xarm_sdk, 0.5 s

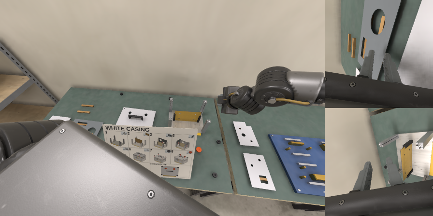R 607 -10 288, 60 29 -74, -68 -31 -67, 29. L 138 657 41, 75 29 -59, -55 -21 -81, 20. Base. Camera 116 38 733, 54 31 -78, 49 -87 0
right.set_servo_cartesian([607.0, -10.4, 288.3, -138.0, 0.3, -64.9])
right.set_gripper_position(228)
left.set_servo_cartesian([138.2, 657.1, 41.0, -126.2, 0.1, -68.7])
left.set_gripper_position(155)
base.move(0.0, 0.0, 0.0)

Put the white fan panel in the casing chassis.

right.set_servo_cartesian([606.9, -10.9, 288.3, -138.0, 0.3, -65.0])
left.set_servo_cartesian([149.8, 661.4, 22.8, -126.3, 0.2, -68.7])
